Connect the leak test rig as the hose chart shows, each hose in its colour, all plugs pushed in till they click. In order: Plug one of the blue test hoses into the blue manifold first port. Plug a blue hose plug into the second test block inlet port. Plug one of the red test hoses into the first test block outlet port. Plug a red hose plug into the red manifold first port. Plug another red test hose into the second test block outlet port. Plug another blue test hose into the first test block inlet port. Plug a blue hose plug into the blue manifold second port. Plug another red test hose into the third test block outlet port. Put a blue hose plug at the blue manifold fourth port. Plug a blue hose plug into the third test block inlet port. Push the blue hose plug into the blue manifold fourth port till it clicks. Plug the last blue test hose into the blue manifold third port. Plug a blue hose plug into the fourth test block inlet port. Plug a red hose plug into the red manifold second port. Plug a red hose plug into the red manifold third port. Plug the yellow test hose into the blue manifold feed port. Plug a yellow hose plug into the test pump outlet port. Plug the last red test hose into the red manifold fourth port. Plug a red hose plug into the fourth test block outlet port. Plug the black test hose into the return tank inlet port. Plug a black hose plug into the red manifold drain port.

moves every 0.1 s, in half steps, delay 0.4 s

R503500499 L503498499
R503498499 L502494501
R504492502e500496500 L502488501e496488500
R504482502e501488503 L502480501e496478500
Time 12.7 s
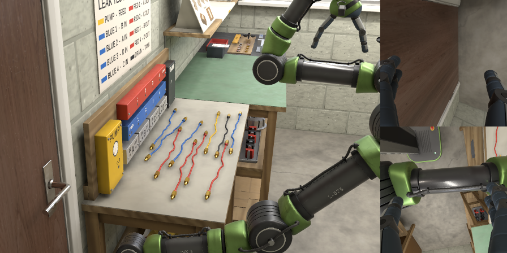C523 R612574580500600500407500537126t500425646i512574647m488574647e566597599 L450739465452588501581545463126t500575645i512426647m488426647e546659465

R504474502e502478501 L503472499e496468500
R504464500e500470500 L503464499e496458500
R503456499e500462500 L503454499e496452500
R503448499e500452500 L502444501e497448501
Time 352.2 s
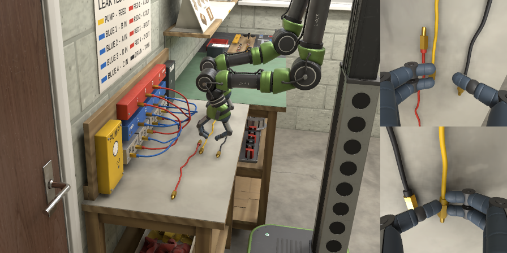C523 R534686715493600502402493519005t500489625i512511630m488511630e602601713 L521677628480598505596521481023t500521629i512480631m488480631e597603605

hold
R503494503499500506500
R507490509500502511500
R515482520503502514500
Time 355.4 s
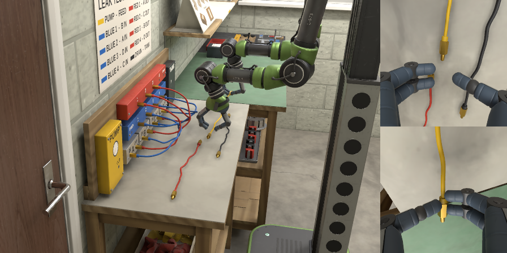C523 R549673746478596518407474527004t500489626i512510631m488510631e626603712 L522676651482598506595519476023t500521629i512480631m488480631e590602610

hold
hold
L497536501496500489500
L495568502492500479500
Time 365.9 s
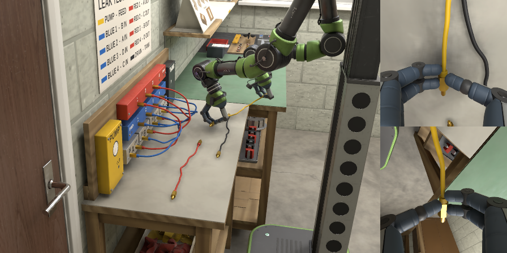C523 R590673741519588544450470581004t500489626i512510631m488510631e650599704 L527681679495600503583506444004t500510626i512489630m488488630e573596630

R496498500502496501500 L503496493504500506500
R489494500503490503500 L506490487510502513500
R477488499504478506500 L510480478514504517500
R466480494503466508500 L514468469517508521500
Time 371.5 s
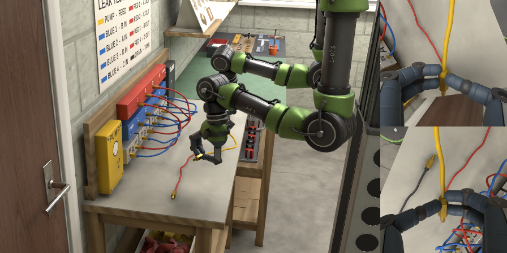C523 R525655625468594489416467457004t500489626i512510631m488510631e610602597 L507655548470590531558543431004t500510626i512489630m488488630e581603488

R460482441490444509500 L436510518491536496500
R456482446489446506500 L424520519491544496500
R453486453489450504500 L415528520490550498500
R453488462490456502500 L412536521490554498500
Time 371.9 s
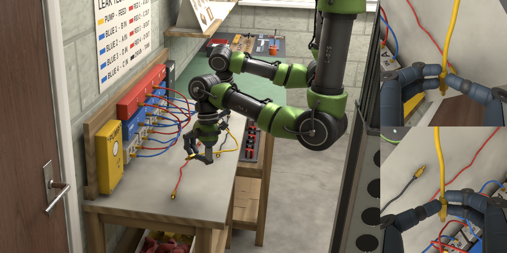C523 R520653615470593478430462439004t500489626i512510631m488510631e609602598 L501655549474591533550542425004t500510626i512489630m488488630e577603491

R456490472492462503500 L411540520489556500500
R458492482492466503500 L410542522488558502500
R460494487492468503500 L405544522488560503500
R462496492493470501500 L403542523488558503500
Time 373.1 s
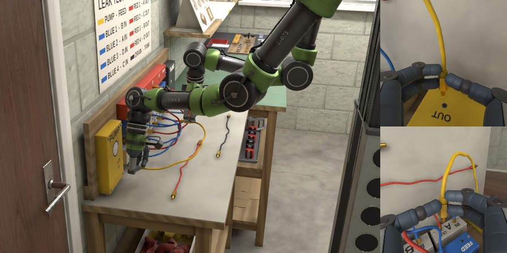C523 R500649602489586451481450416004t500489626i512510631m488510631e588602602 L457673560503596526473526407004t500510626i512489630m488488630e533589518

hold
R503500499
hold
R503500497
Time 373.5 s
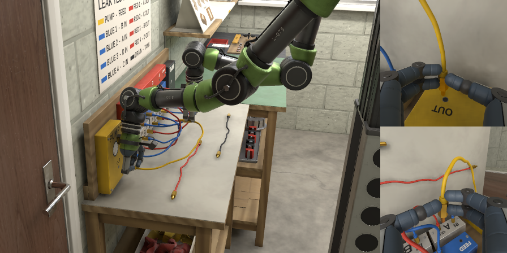C523 R499649602489586451482450415004t500489626i512510631m488510631e587602602 L454673561503596526471526408004t500510626i512489630m488488630e528586521

R504498495
hold
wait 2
L494500498
L487502494499498502500
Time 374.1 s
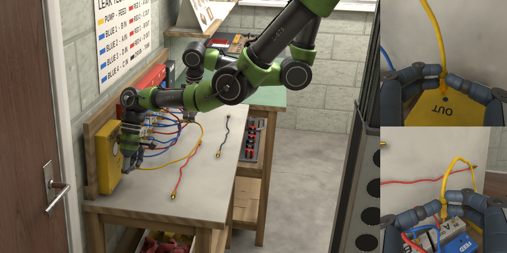C523 R499649601489586451482450415004t500489626i512510631m488510631e587602602 L454673561503596526471526408004t500510626i512489630m488488630e528586521

L482502496
L483500499
L484500502501498503500
L486500503503498508500
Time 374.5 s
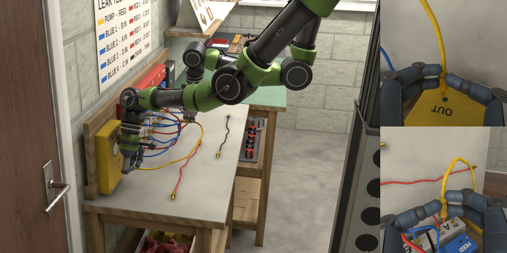C523 R500649601489586451482450415004t500489626i512510631m488510631e588602602 L454673561503596526471526408004t500510626i512489630m488488630e528586521

L488498502
hold
hold
hold
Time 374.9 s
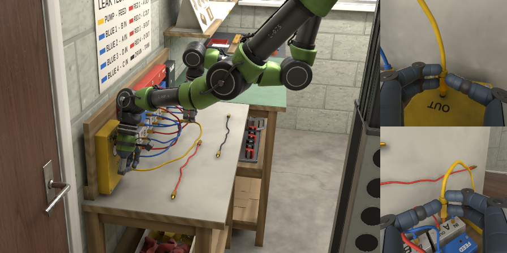C523 R500649601489586451482450415004t500489626i512510631m488510631e588602602 L451674560502597526472526407004t500510626i512489630m488488630e524583522

L498498499
L505498498
L512500497
L518502495
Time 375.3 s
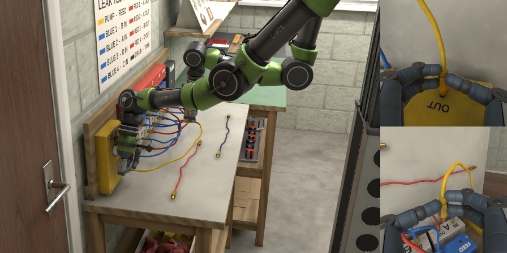C523 R500649601489586451482450415004t500489626i512510631m488510631e587602602 L451674560499596527472526408004t500510626i512489630m488488630e525584522

L517502496
hold
hold
hold
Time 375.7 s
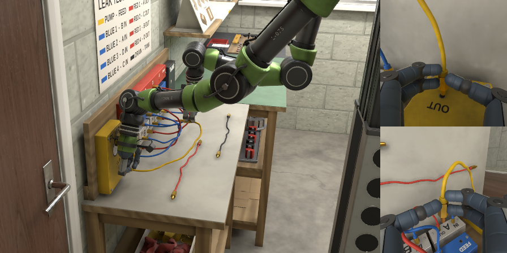C523 R499649601489586451482450416004t500489626i512510631m488510631e587602602 L451675560499596527472526408004t500510626i512489630m488488630e527585521

hold
L501498498
L499494497499498497500
L494488498498498495500
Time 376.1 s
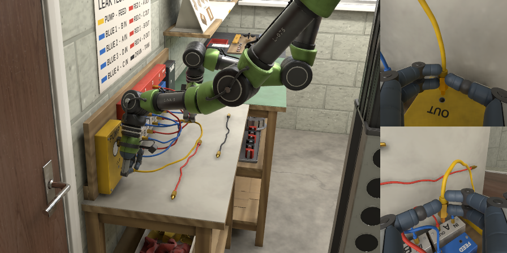C523 R500649601489586451482450415004t500489626i512510631m488510631e588602602 L453675560499596527472526408004t500510626i512489630m488488630e529587520

L489486500
L488490502499498497500
L486494503500498500500
L486496503501498503500
L486496503502498505500
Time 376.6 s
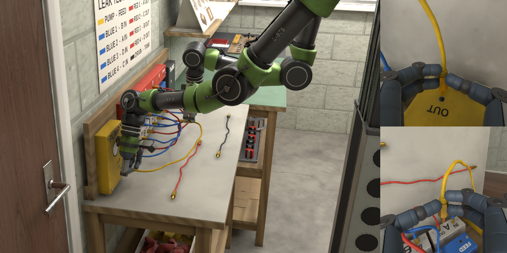C523 R499649601489586451482450415004t500489626i512510631m488510631e588602602 L452674560500596527473526407004t500510626i512489630m488488630e527586521

hold
hold
L498498499501500503500
hold
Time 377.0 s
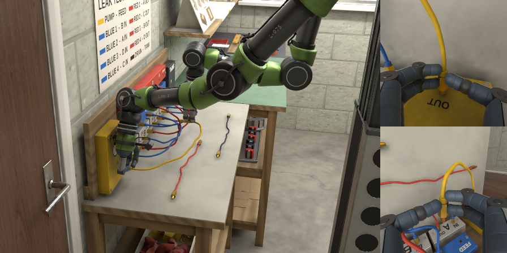C523 R500649601489586451482450415004t500489626i512510631m488510631e588602602 L450673561501596526474526407004t500510626i512489630m488488630e524583522

hold
L494492498502498510500
L490490498505496518500
L487490499505496518500
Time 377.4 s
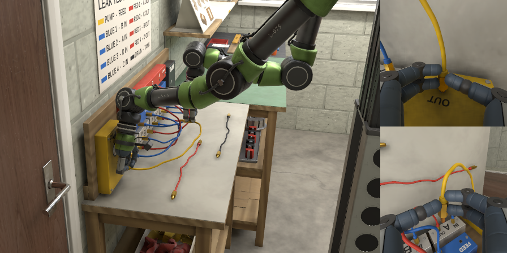C523 R500649601489586451482450415004t500489626i512510631m488510631e588602602 L449673561499596527474526407004t500510626i512489630m488488630e524583522

L485490500503496512500
L480490502
L477492503
L477492503
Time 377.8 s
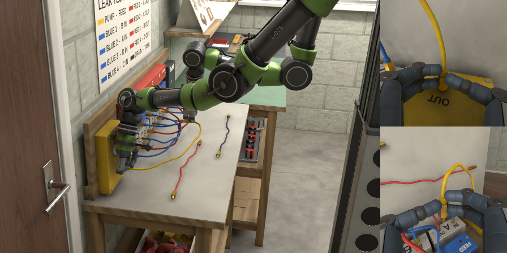C523 R500649601489586451482450416004t500489626i512510631m488510631e588602602 L449673561495596528474526407004t500510626i512489630m488488631e527585521

hold
hold
R501500498
hold
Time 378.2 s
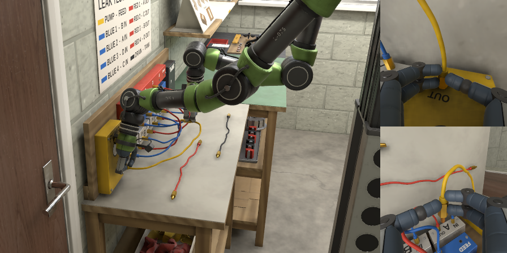C523 R500649601489586451482450415004t500489626i512510631m488510631e587602602 L447673561490595529474525407005t500510626i512489630m488488632e527585521

hold
L494492498
L502490496t500491495i500510495m500512493
Lt500495498i500506497m500507495
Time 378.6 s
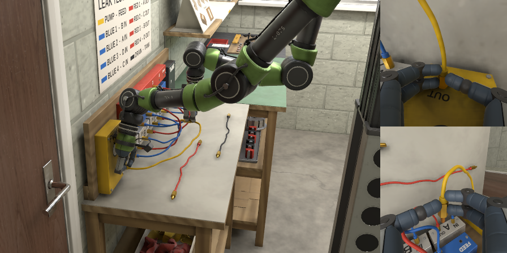C523 R500649601489586451482450416004t500489626i512510631m488510631e587602602 L447673561490595529474525407005t500510626i512489630m488488631e526585521

Lt500504501i500498499m500499497
L502492496t500510503i500492501m500493499
Lt500511503i500491501m500492499
Li500492501m500493501
Li500496500
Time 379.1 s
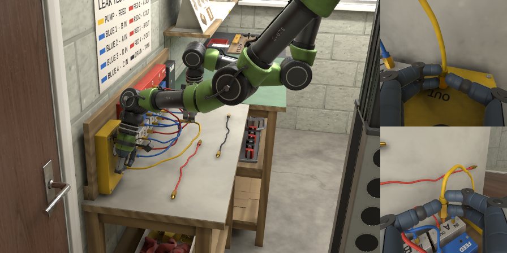C523 R499649601489586451482450416004t500489626i512510631m488510631e587602602 L447673561490595529474525407005t500510626i512489630m488488632e528586520

Lt500501500i500499500m500499500
hold
L506492496
L512484492
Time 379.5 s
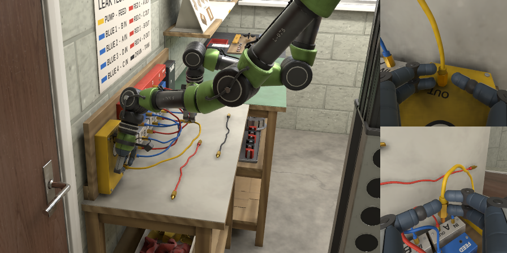C523 R500649601489586451482450415004t500489626i512510631m488510631e588602602 L447672561489595529474525407022t500520629i512481631m488481631e528587520

R507496494504498500500 L522468479
R511494490510498498500 L532454466502500501500
R511492479519496495500 L544446443504502502500
R508490471527494492500 L553442423506504502500
R490488463537492490500 L562442398506504502500
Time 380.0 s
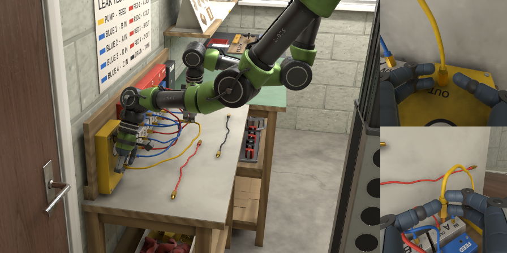C523 R499649601489586451482450416004t500489626i512510631m488510631e588602602 L447671560489595529474525407024t500521629i512480630m488480631e530588519

R467488461544490489500 L568444384506504502500
R438492467550490489500 L574442375506504502500
R414500473551490487500 L577440374506506502500
R396512479550492489500 L576442376506506502500
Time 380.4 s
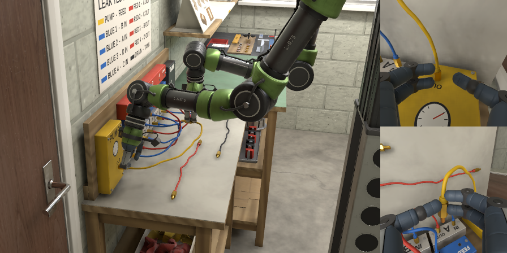C523 R501648599492591459482458411004t500489626i512510631m488510631e588602601 L454663552488595531473527408024t500521629i512480630m488480631e541595511

R386524485547492492500 L573444377505504504500
R385534494539494495500 L570446380505504504500
R391542500530494496500 L569444382506504502500
R407538508520496498500 L567442385
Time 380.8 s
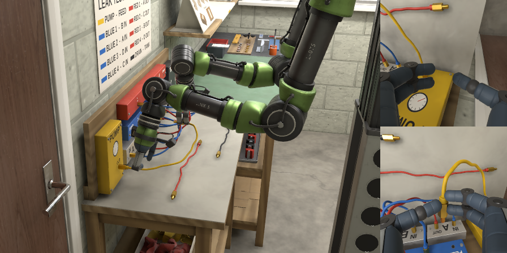C523 R492648594500599486486486402004t500489626i512510631m488510631e575600597 L466653532488593534470529409024t500521629i512480630m488480631e559601499

R426532509 L565442386504502502500
R450520509506498502500 L566440389
R471510507 L569440391502502501500
L571438393502502501500
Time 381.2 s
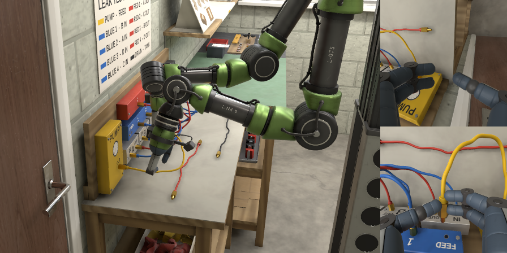C523 R472653592506599511490512401004t500489626i512510631m488510631e551589589 L478643511486592538467532411024t500521629i512480630m488480631e575603493

R498498504 L571440393502502501500
R501498503 L569440397
L566444404500502500500
L553452427500502500500
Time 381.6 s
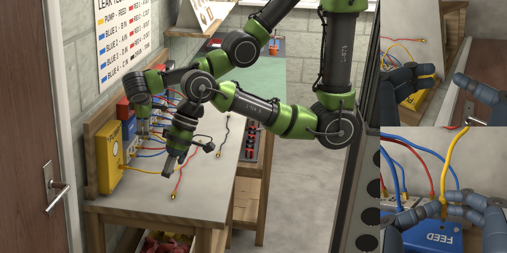C523 R462658594506598517491517402004t500489626i512509631m488510631e537578586 L489633492486591540466533412024t500521629i512480630m488480631e585602494

L538462449
L521476476
L509488495
hold
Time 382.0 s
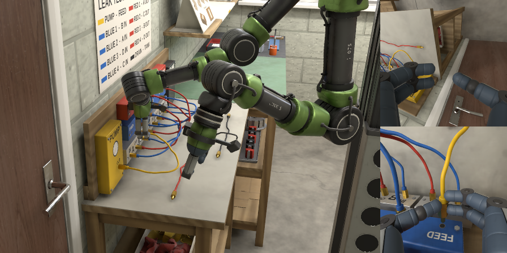C523 R461658594505598517491517402004t500489626i512510631m488510631e536578586 L501623474485590541464534413024t500521629i512480630m488480631e587602499

hold
hold
hold
hold
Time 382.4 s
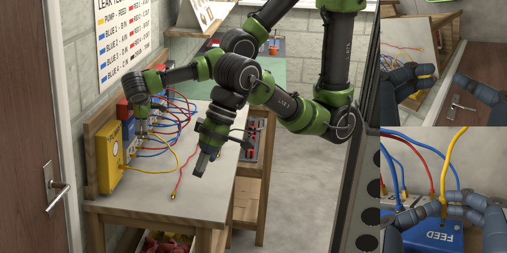C523 R461658594505598517491517402004t500489626i512510631m488510631e536578586 L505618468486590542464534413024t500521629i512480630m488480631e585602500

hold
R501496503
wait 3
R498500504500502500500
R493502506
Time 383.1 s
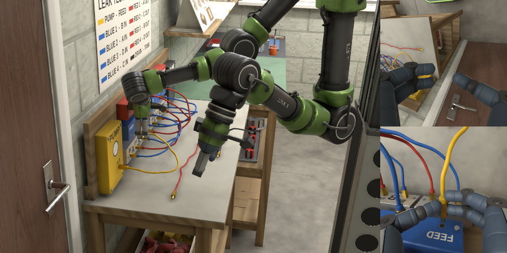C523 R461658594505598517491517402004t500489626i512510631m488510631e536578586 L505618468486590541464534413024t500521629i512480630m488480631e585602500

R489502506498502499500
R489500506
R487498505500500504500
R489500506500498509500
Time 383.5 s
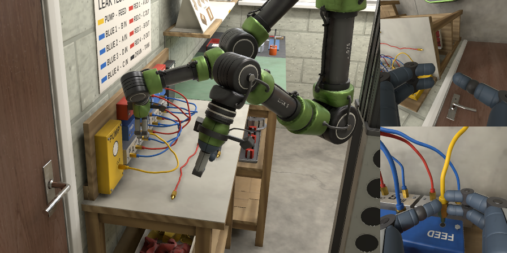C523 R460658594505598517491517402004t500489626i512510631m488510631e536577586 L505618468486590541464534413024t500521629i512480630m488480631e585602500

R494500504500498509500
R497498503
hold
hold
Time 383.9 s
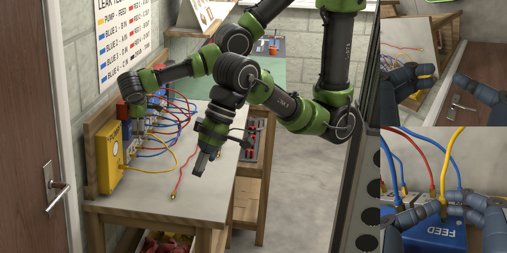C523 R458658595505599516490517402004t500489626i512509631m488510631e532573586 L505618468486590541464534413024t500521629i512480630m488480631e585602500

hold
R495496502502500512500
R491492500503498519500
R490492502503498519500
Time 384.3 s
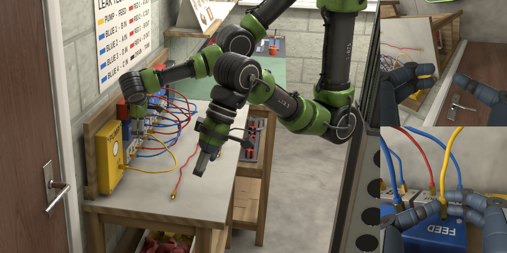C523 R457658595502599516490516402004t500489626i512509631m488510631e533575586 L505618468486590542464534413024t500521629i512480630m488480631e585602500

R486492503
R482494505
R481496505
R481496505
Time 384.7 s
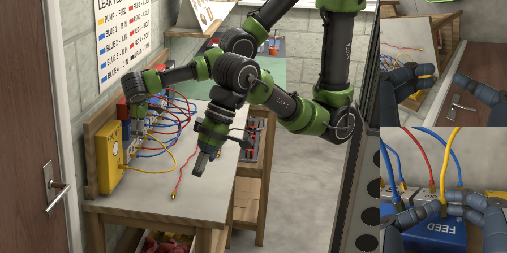C523 R456658595496598517490517402004t500489627i512509631m488510631e536577586 L505618468486590542464534413024t500521629i512480630m488480631e585602499

hold
hold
hold
hold
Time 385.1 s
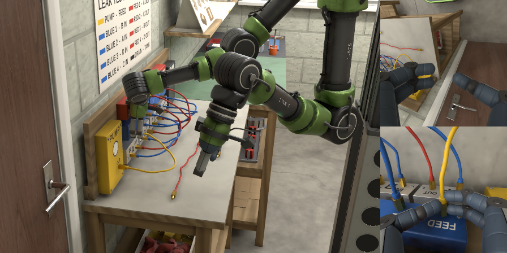C523 R455658596493598518490517402004t500489627i512509631m488511632e536578586 L505618468486590542464534413024t500521629i512480630m488480631e585602499

hold
R497494501 L499506508498494499500
R503494499t500510494m500488493 L495514517498488499500
R504494500t500506497i500494496m500493495 L485532535494476498500
R504494500t500497500i500503498m500502497 L478550550493464495500
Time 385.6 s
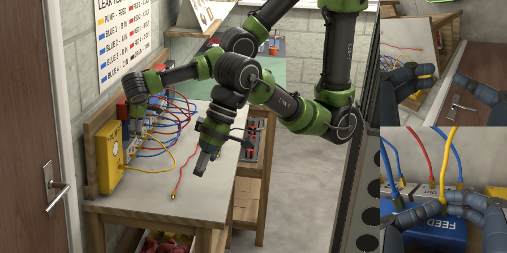C523 R455658596493598518490517402004t500489627i512509631m488511632e535577586 L505618468486590542464534413024t500521629i512480630m488480631e585602499

R508488497t500491503i500510500m500509499 L476566566492452492500
R513478495t500490503i500511500m500510499 L472578575492444492500
R528464495498500499500t500492503 L472584579492440492500
R538448497497498501500i500504500m500503500 L471586581492440492500
